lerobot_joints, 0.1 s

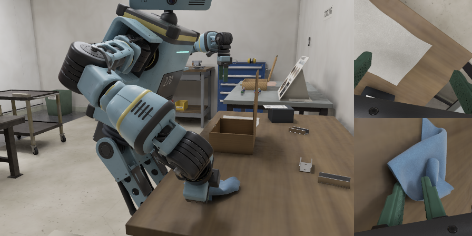R joints 78 86 -87 81 140 -72 -26, 358 -490 33, 0 71 -71, 1 71 71, 24. L joints 110 107 -73 140 -79 98 -125, 255 432 224, 0 0 -100, -36 93 0, 110. Torso joints 435. Base. Camera 497 -1150 378, -30 93 -23, 95 30 -1
{"right_j1.pos": 78.3, "right_j2.pos": 86.0, "right_j3.pos": -86.6, "right_j4.pos": 81.4, "right_j5.pos": 140.5, "right_j6.pos": -71.6, "right_j7.pos": -26.5, "right_grip.pos": 22, "left_j1.pos": 110.2, "left_j2.pos": 106.6, "left_j3.pos": -72.8, "left_j4.pos": 140.1, "left_j5.pos": -78.6, "left_j6.pos": 98.1, "left_j7.pos": -124.5, "left_grip.pos": 100, "t1.pos": 434.7, "forward.pos": 0.0, "left.pos": 0.0, "turn_left.pos": 0.0}

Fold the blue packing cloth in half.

{"right_j1.pos": 78.4, "right_j2.pos": 85.9, "right_j3.pos": -86.4, "right_j4.pos": 80.7, "right_j5.pos": 140.4, "right_j6.pos": -72.4, "right_j7.pos": -26.4, "right_grip.pos": 22, "left_j1.pos": 110.2, "left_j2.pos": 106.6, "left_j3.pos": -72.8, "left_j4.pos": 140.1, "left_j5.pos": -78.6, "left_j6.pos": 98.1, "left_j7.pos": -124.5, "left_grip.pos": 100, "t1.pos": 434.7, "forward.pos": 0.0, "left.pos": 0.0, "turn_left.pos": 0.0}
